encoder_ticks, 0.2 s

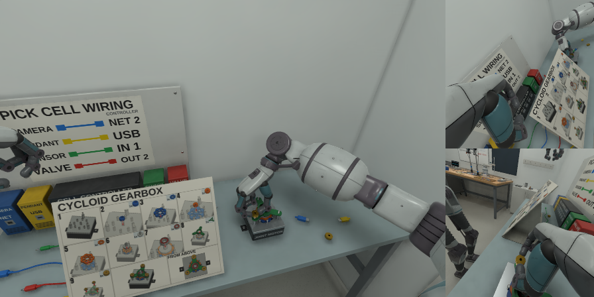R joints 39 57 -31 95 102 -89 -51, 529 -343 952, -34 6 -94, 18 98 0, 9, tips 24 36 133, 27 76 135, 8 55 80. L joints 109 63 -90 111 98 -59 -2, 643 217 1228, 0 0 -100, -65 76 0, 8, tips 24 -38 133, 26 -79 136, 9 -54 93. Torso joints 553. Base. Camera 129 -38 1553, 75 -35 -56, -42 -91 0
2495,2693,1694,3128,3214,1040,1471,9,24,36,133,27,76,135,8,55,80,3287,2764,1023,3306,3158,1380,2026,8,24,-38,133,26,-79,136,9,-54,93,553,0,0,2048

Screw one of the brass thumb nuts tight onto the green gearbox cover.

2492,2691,1692,3124,3211,1043,1466,0,25,41,131,27,72,133,8,55,79,3287,2764,1024,3306,3158,1380,2026,8,24,-38,133,26,-78,136,9,-55,92,553,0,0,2048
